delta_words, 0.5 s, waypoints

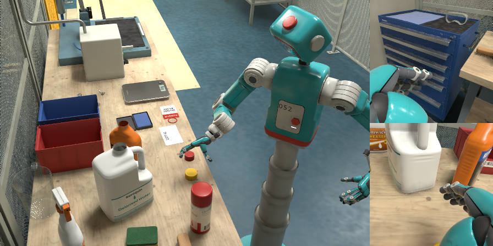R 40 872 959, -14 73 -67, -98 0 21, 63, tips 10 -21 73, 14 83 73, 2 84 74, -8 84 71, -20 81 57. L 474 817 774, -77 57 29, 36 0 93, 63, tips 10 8 81, 14 -70 82, 3 -70 83, -8 -70 80, -19 -69 68. Camera 988, 0 60 80, 100 0 0

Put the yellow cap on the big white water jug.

R right 9 down 55 away 70 tipnear 13 cw 24 tipleft 6t500500500i500500500m500500500r500500500l500501500 L right 1t500500500i500500500m500500500l500500500
